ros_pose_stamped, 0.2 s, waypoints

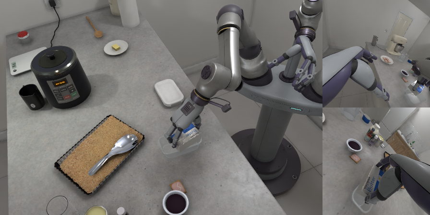R 646 -266 126, -5 -9 -99, 88 -48 0, 95, tips 16 -3 137, 28 109 138, 6 108 138, -11 28 72. L 375 -18 266, 68 -47 -57, -62 -78 -9, 106, tips 17 12 136, 28 -115 137, 6 -116 138, -18 -116 134. Camera 1157 -7 930, -55 -37 -75, -46 88 -10
right_pose: {position: {x: 0.6464, y: -0.2658, z: 0.1257}, orientation: {x: 0.859, y: 0.509, z: -0.047, w: 0.026}}
right_gripper: {position: 0.0953}
right_thumb: {thumb_x: 0.0161, thumb_y: -0.0031, thumb_z: 0.1369}
right_index: {index_x: 0.0278, index_y: 0.1093, index_z: 0.1381}
right_middle: {middle_x: 0.0055, middle_y: 0.1082, middle_z: 0.1377}
right_ring: {ring_x: -0.0110, ring_y: 0.0277, ring_z: 0.0716}
left_pose: {position: {x: 0.3753, y: -0.0181, z: 0.2660}, orientation: {x: 0.828, y: -0.314, z: 0.451, w: 0.114}}
left_gripper: {position: 0.1056}
left_thumb: {thumb_x: 0.0165, thumb_y: 0.0121, thumb_z: 0.1358}
left_index: {index_x: 0.0284, index_y: -0.1149, index_z: 0.1373}
left_middle: {middle_x: 0.0055, middle_y: -0.1156, middle_z: 0.1378}
left_ring: {ring_x: -0.0176, ring_y: -0.1161, ring_z: 0.1338}

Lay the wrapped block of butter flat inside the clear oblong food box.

right_pose: {position: {x: 0.6377, y: -0.2908, z: 0.1205}, orientation: {x: 0.914, y: 0.403, z: -0.050, w: 0.025}}
right_gripper: {position: 0.0810}
right_thumb: {thumb_x: 0.0173, thumb_y: 0.0195, thumb_z: 0.1383}
right_index: {index_x: 0.0269, index_y: 0.0982, index_z: 0.1401}
right_middle: {middle_x: 0.0055, middle_y: 0.0970, middle_z: 0.1377}
right_ring: {ring_x: -0.0109, ring_y: 0.0273, ring_z: 0.0723}
left_pose: {position: {x: 0.3752, y: -0.0181, z: 0.2660}, orientation: {x: 0.828, y: -0.313, z: 0.451, w: 0.114}}
